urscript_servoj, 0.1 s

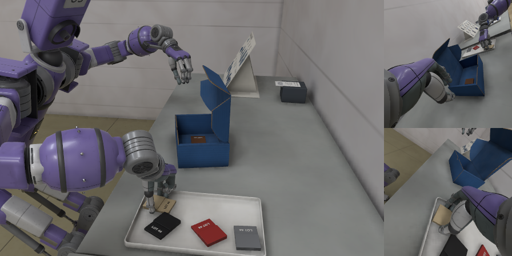R joints 117 78 -85 102 118 -62 -57, 478 -293 799, 0 1 -100, 30 95 1, 49, tips 15 12 125, 24 77 126, 6 77 125, -10 40 66. L joints 103 76 -47 114 109 -56 -18, 512 214 965, 21 -27 -94, -57 75 -34, 26, tips 15 -26 124, 24 -67 125, 6 -67 125, -10 -40 66. Torso joints 262. Base. Camera 579 -956 1300, -2 91 -41, 100 3 1
servoj([2.0360, 1.3602, -1.4899, 1.7866, 2.0553, -1.0844, -0.9891]) # right
rq_move(124) # right
set_thumb([0.015, 0.012, 0.125]) # right
set_index([0.024, 0.077, 0.126]) # right
set_middle([0.006, 0.077, 0.125]) # right
set_ring([-0.010, 0.040, 0.066]) # right
servoj([1.8046, 1.3273, -0.8269, 1.9894, 1.9111, -0.9762, -0.3155]) # left
rq_move(185) # left
set_thumb([0.015, -0.026, 0.124]) # left
set_index([0.024, -0.067, 0.125]) # left
set_middle([0.006, -0.067, 0.125]) # left
set_ring([-0.010, -0.040, 0.066]) # left
set_torso([0.262])
set_base([0.000, 0.000, 0.0000])

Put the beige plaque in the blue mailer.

servoj([2.0321, 1.3590, -1.4919, 1.7844, 2.0578, -1.0802, -0.9945]) # right
rq_move(160) # right
set_thumb([0.015, 0.020, 0.125]) # right
set_index([0.023, 0.077, 0.126]) # right
set_middle([0.006, 0.077, 0.124]) # right
set_ring([-0.010, 0.041, 0.065]) # right
servoj([1.8050, 1.3258, -0.8272, 1.9882, 1.9103, -0.9769, -0.3151]) # left
rq_move(186) # left
set_thumb([0.015, -0.025, 0.124]) # left
set_middle([0.006, -0.068, 0.125]) # left
set_base([0.000, 0.000, 0.0002])
